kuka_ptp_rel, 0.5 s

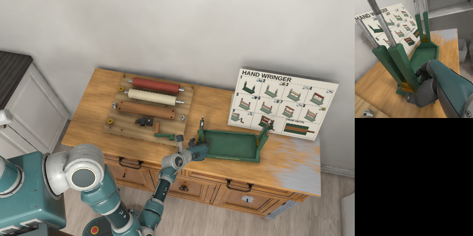R joints -36 8 40 105 -20 -35 123, 233 -578 76, 72 -29 -63, -39 -92 -3, 24, tips 14 20 124, 15 74 126, 6 44 72, -10 40 64, -21 39 58. Torso joints 882. Base. Camera -254 -348 1256, 47 -12 -88, -29 -96 -2

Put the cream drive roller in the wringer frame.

PTP_REL {A1 -7.56, A2 -2.89, A3 1.66, A4 7.23, A5 2.67, A6 0.24, A7 0.32}
GRIP(23.9)
SET_middle({middle_x 0.5, middle_y 0.0, middle_z 1.1})
SET_ring({ring_x 0.0, ring_y -0.1, ring_z 1.9})
SET_little({little_x -0.3, little_y -0.1, little_z 1.2})
